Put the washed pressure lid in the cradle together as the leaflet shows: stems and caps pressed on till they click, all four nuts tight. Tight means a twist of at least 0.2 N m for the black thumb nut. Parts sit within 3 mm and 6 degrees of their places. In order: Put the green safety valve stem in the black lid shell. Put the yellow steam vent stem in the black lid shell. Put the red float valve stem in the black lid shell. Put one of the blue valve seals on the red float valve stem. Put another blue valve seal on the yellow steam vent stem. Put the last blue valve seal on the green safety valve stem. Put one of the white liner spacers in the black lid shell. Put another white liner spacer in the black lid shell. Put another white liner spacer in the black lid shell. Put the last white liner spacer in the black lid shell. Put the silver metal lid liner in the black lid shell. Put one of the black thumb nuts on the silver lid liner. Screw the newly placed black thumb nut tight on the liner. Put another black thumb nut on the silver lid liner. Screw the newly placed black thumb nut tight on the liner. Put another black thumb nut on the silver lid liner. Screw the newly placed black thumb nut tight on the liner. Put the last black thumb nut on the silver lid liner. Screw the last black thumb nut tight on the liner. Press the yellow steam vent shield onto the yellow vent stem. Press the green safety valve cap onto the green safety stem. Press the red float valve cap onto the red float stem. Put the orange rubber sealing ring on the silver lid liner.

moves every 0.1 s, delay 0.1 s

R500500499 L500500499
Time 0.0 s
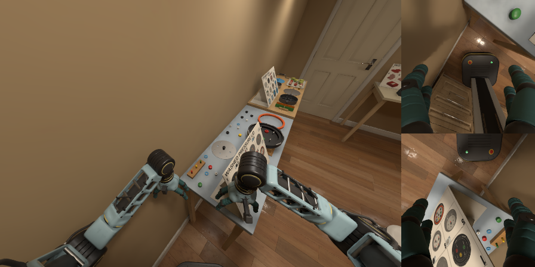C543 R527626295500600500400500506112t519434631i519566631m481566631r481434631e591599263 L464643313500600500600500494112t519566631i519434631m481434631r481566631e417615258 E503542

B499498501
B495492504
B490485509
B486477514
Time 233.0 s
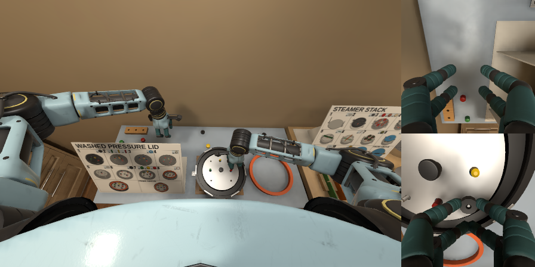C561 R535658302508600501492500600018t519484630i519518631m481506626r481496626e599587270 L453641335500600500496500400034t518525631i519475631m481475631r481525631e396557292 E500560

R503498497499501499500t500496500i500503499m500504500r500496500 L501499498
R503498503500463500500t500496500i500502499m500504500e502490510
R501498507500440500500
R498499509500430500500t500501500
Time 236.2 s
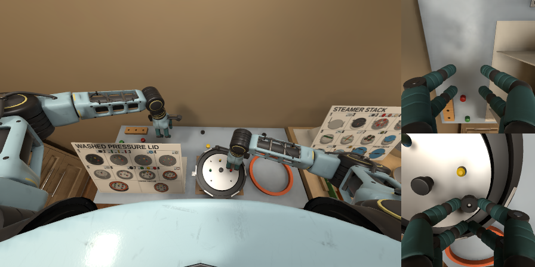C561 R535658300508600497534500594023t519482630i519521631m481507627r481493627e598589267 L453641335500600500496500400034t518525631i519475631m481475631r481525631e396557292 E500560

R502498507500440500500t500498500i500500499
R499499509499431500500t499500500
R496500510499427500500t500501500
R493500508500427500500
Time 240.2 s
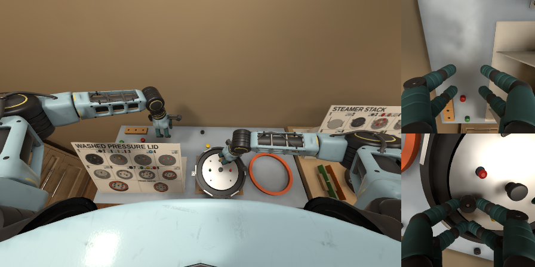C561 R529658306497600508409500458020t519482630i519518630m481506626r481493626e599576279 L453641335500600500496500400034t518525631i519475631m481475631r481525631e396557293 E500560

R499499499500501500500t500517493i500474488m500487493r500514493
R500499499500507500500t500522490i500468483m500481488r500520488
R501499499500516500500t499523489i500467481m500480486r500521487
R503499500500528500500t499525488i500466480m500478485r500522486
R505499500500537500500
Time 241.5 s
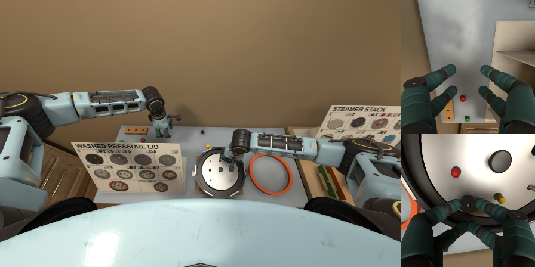C561 R532658306502600508403500524018t518483630i519517630m481505626r481495626e599580275 L453641335500600500496500400034t518525631i519475631m481475631r481525631e396557293 E500560

hold
Rt501523490i500467482m500479487r500521487
R500499499t500511496i500483494m500489495r500511495
R500498499t500499500i500501500m500501500r500499500
Rt500498500i500502500m500502500r500498500
Rt500496500i500504500m500504500r500496500
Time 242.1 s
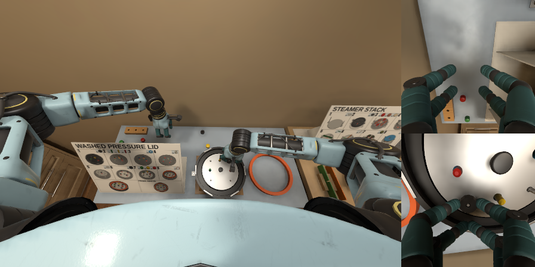C561 R532658306502600508402500522022t518481630i519519631m481506627r481493627e599580275 L453641335500600500496500400034t518525631i519475631m481475631r481525631e396557293 E500560

R500499499t500494500i500506500m500511502r500490502
Rt500493500i500506500m500514503r500487503
Rt500497501i500503500m500513503r500488503
Rm500509502r500491502
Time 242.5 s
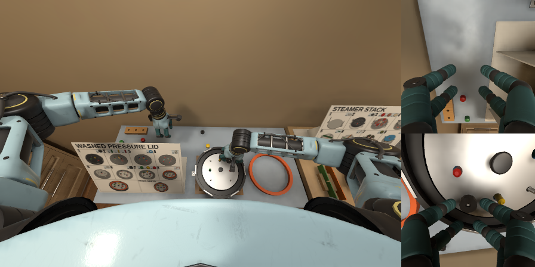C561 R532658306502600508402500522034t518475630i519525631m481517629r481483629e599580276 L453641335500600500496500400034t518525631i519475631m481475631r481525631e396557293 E500560

hold
R501500499500503500500m500503501r500496501
R502500499500516500500
R504500499500530500500t501506500i500495501m500495501r500505501
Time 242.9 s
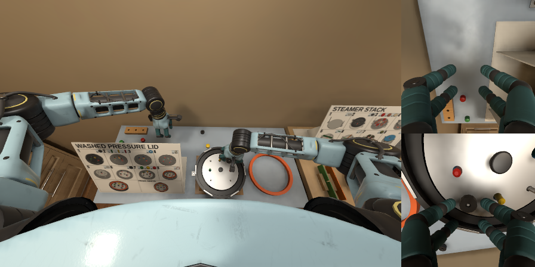C561 R532658306502600508403500524034t518475631i519525631m481524631r481476631e599580276 L453641335500600500496500400034t518525631i519475631m481475631r481525631e396557293 E500560

R504501498500534500500t501512500i500489500m500489500r500511500
R504501498500528500500t500509500i500491500m500492500r500508500
R502500497500518500500t500507497i500489496m500489496r500510496
R501500498500511500500t500517491i500474487m500476487r500523488
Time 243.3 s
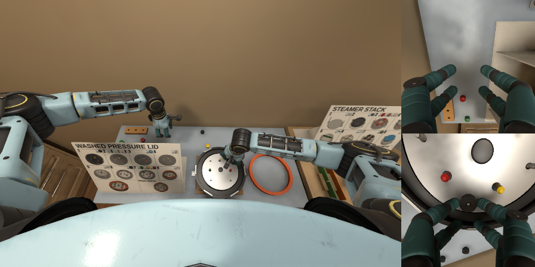C561 R533658306504600507416500554023t519481632i519520632m481516631r481483631e599582274 L453641335500600500496500400034t518525631i519475631m481475631r481525631e396557293 E500560

R501500498500511500500t500525486i500463478m500468479r500531480
R502500498500514500500t500518492i500471486m500483490r500517491
R503499498501518500500t500511496i500481492m500495498r500505498
R503499497501520499500
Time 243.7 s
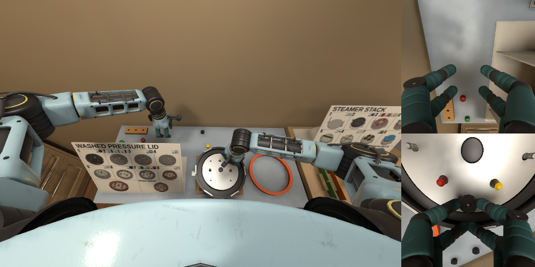C561 R534658305505600506425500567020t518483630i519519631m481505626r481494626e599583273 L453641335500600500496500400034t518525631i519475631m481475631r481525631e396557293 E500560

R502499496500522499500r500506497
R502499496500522500500t500512495i500480491m500493496r500507496e499502499
R502499496500522500500t501514495i500477490m500490495r500510495e500501499
R502499496500522500500t501517493i500474487m500487492r500514492
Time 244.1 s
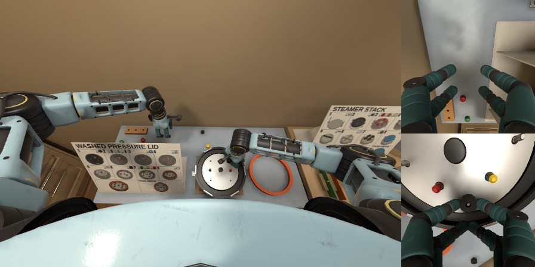C561 R535658304507600504447500585019t518483630i519518630m481505626r481494626e599585272 L453641335500600500496500400034t518525631i519475631m481475631r481525631e396557293 E500560

R502499496500522500500t501519491i500470484m500483489r500517490
R501499496500522500500t501522489i500466480m500480486r500520486
R501499497500518500500t501524488i500463477m500477484r500524484
R501499497500513500500t501526487i499461475m500475482r500525482
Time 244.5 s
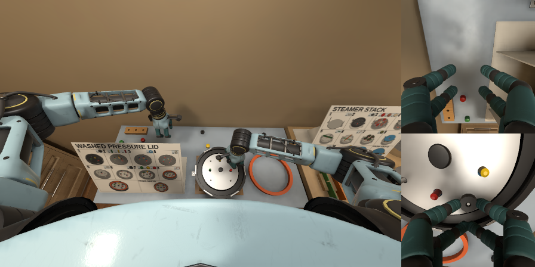C561 R536658303508600502471500596019t518483630i519518630m481505626r481494626e599586271 L453641335500600500496500400034t518525631i519475631m481475631r481525631e396557293 E500560

R500499498500510500500
R500499498500508500500
R500499498500508500500
R500500499500498500500
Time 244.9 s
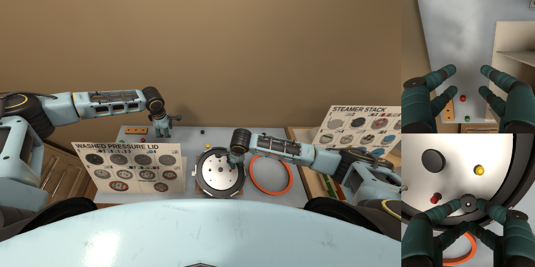C561 R536658303509600501481500598019t518483630i519518630m481504626r481495626e599586270 L453641335500600500496500400034t518525631i519475631m481475631r481525631e396557293 E500560

hold
hold
hold
hold
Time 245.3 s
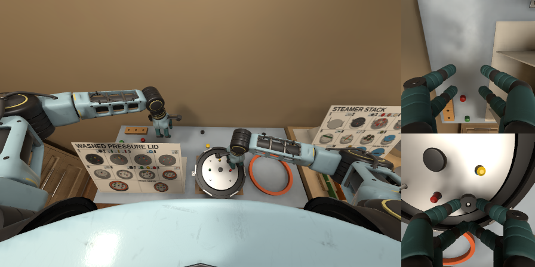C561 R536658303509600502478500598019t518483630i519518630m481504626r481495626e599586271 L453641335500600500496500400034t518525631i519475631m481475631r481525631e396557293 E500560

R501499499t500514494i499478490m500487492r500513492
R501497499t499500500i500499500m500501500r500501500
R501495499t500498500i500502500m500502500r500498500
R501491499t500496500i500504500m500504500r500496500
R500486499t501494500i500505500m500510502r500490502
R501482500t501494500i500505500m500513503r500487503
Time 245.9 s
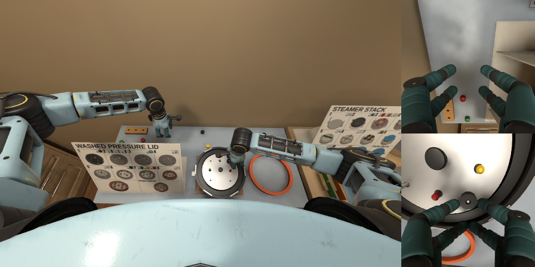C561 R536656303509600502479500598026t518480630i519521631m481508626r481491626e599586270 L453641335500600500496500400034t518525631i519475631m481475631r481525631e396557293 E500560

R505482508500501500500t501497501i500503501m500513504r500488504
R512484517500504500500t500497501i500503500m500511503r500489503
R521491528500509500500m500508502r500492502
R527499535500515500500
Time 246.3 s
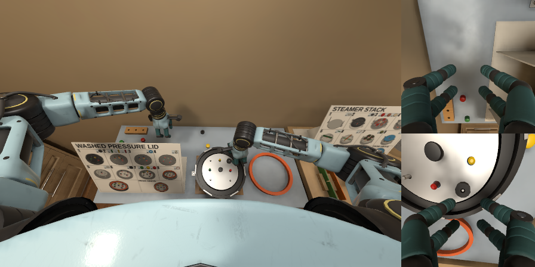C561 R538651306508600501480500598035t519475631i519525631m481521630r481479630e601584271 L453641335500600500496500400034t518525631i519475631m481475631r481525631e396557293 E500560

R530504537500519500500i500501500
R529506536500521500500m500502500
R527506535501521500500r500499500
R526507534501521500500
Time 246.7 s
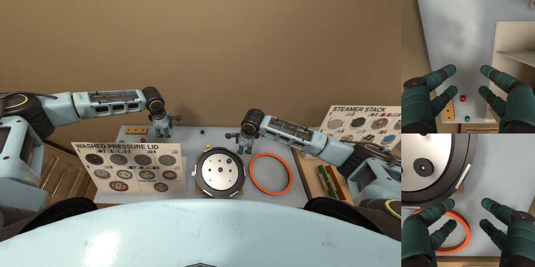C561 R548652319508600499504501600037t518473631i519527631m481526631r481474631e601582272 L453641335500600500496500400034t518525631i519475631m481475631r481525631e396557293 E500560

R526507533501521500500
R526508534501521500500
R527508534501521499500
R528509535501521499500e488499514
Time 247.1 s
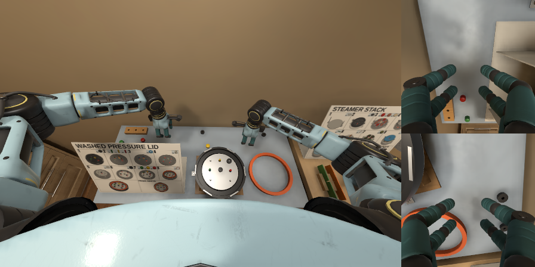C561 R558655332507600497529501596037t518473631i519527631m481527631r481473631e600582274 L453641335500600500496500400034t518525631i519475631m481475631r481525631e396557293 E500560

R528512535501519499500
R526516533501516500500
R520518525501511500500
R513517517
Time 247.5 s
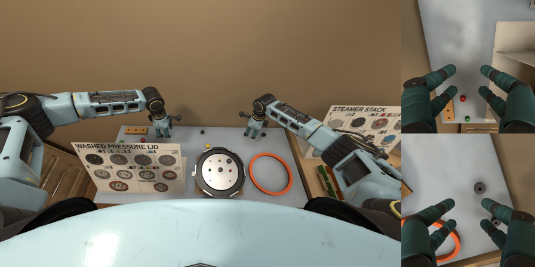C561 R567660344507600494550501587037t518473631i519527631m481527631r481473631e594582279 L453641335500600500496500400034t518525631i519475631m481475631r481525631e396557292 E500560

R506511508
hold
hold
hold
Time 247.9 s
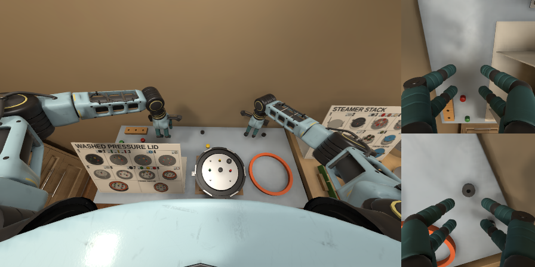C561 R570664347507600495553501585037t518473631i519527631m481527631r481473631e591584281 L453641335500600500496500400034t518525631i519475631m481475631r481525631e396557292 E500560

R499508499501506499500
R498517499501512499500
R497525498501514499500
R498526498501512500500
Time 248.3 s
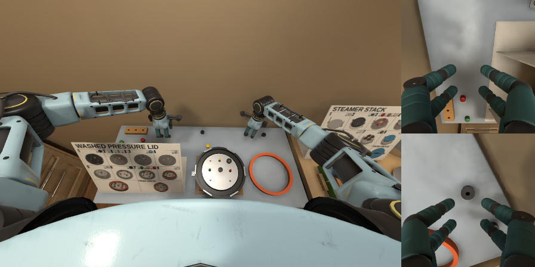C561 R570667347507600495559500580037t518473631i519527631m481527631r481473631e589585281 L453641335500600500496500400034t518525631i519475631m481475631r481525631e396557292 E500560

R499522499501507500500
R499516500t500506500i500495500m500495500r500506500
R499510499t500512500i500488500m500488500r500512500
R500504499501498500500t500512500r500512500
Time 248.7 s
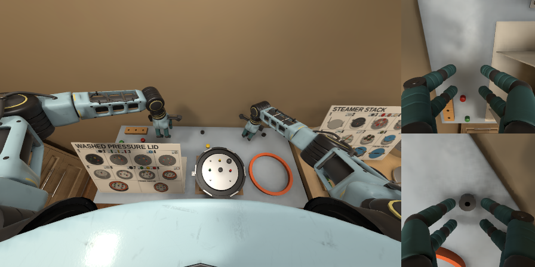C561 R569675347506600495566500575032t518477631i519524631m481525631r481476631e584588282 L453641335500600500496500400034t518525631i519475631m481475631r481525631e396557292 E500560

Rt500502500i500498500m500498500r500502500
Rt500503498i500494498m500496498r500504498
Rt500506496i500488495m500492496r500508496
Rt500508497i500487495m500490496r500510496
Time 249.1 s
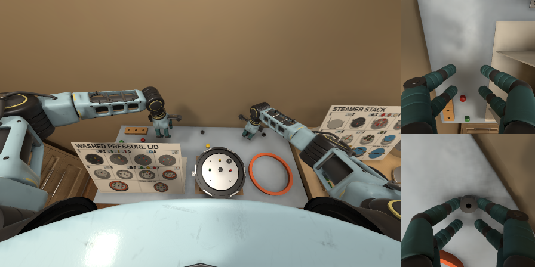C561 R569676347506600496565499576022t518482631i519520631m481517630r481484630e584588282 L453641335500600500496500400034t518525631i519475631m481475631r481525631e396557292 E500560

R499498498t500508497i500486495m500492497r500509497
R499496498t500508498i500487496r500505499
R500493498m500498500
R500489498
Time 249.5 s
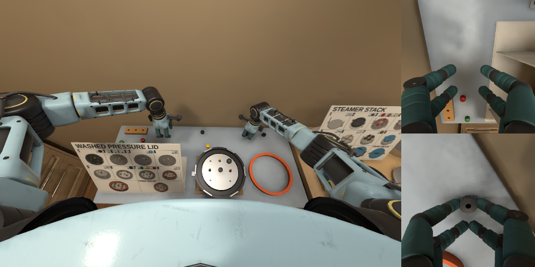C561 R569675347507600496565499576020t518482630i519519631m481508627r481493627e584588282 L453641335500600500496500400034t518525631i519475631m481475631r481525631e396557292 E500560

R500485498
R500480498
R500473498500499500500
R499465498500496500500
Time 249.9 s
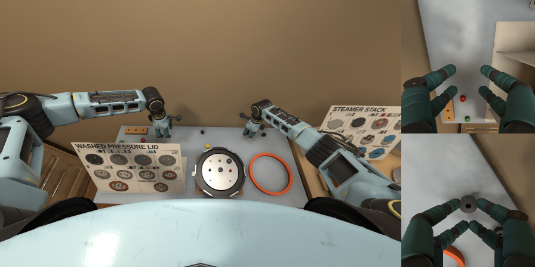C561 R569670347507600496565499576020t518482630i519519631m481508627r481493627e587587281 L453641335500600500496500400034t518525631i519475631m481475631r481525631e396557292 E500560

R494457493499486500500
R486453487499475500500e521482497
R472461477499464500500
R460474470499457500500
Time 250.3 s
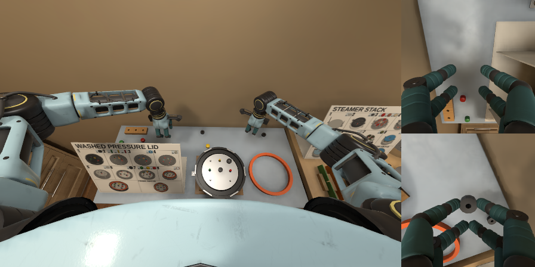C561 R566655344507600498549498587020t518482630i519519631m481508627r481493627e594582279 L453641335500600500496500400034t518525631i519475631m481475631r481525631e396557292 E500560

R454486467499454500500
R452493468499453500500
R453497468499452500500
R452499468499452500500
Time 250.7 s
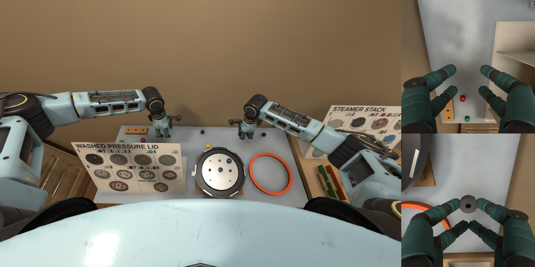C561 R550650334508600502496498600020t518482630i519519631m481508627r481493627e597580278 L453641335500600500496500400034t518525631i519475631m481475631r481525631e396557293 E500560

R452499467499452500500
R450499464499453500500e488503509
R447499462500453500500e484503511
R445499460499455501500
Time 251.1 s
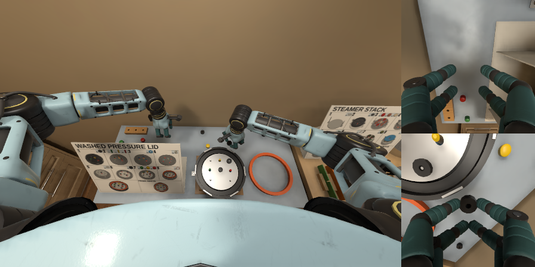C561 R533650323507600506442499581020t518482630i519519631m481508627r481493627e594582279 L453641335500600500496500400034t518525631i519475631m481475631r481525631e396557292 E500560

R447501461499461501500
R453503463499470501500
R464507471500482500500
R476510480500491500500
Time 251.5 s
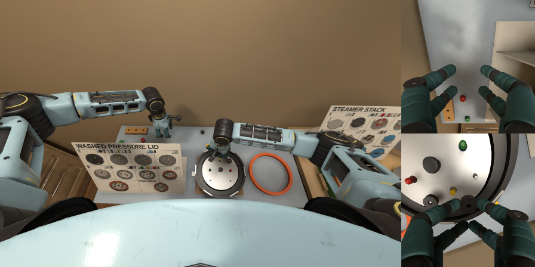C561 R515651310503600508412499548020t518482630i519519631m481508627r481493627e587585283 L453641335500600500496500400034t518525631i519475631m481475631r481525631e396557293 E500560

R487508489
hold
hold
hold
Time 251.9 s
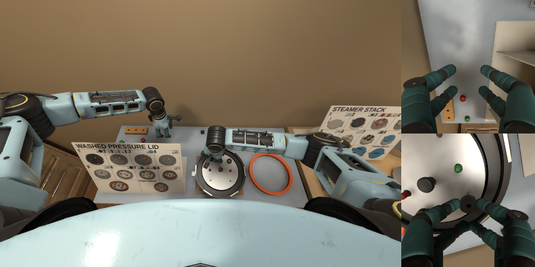C561 R510653307503600508410499544020t518482630i519519631m481508627r481493627e582588284 L453641335500600500496500400034t518525631i519475631m481475631r481525631e396557293 E500560

R499501499
R498503499
R498505498
R499507498
R499507498
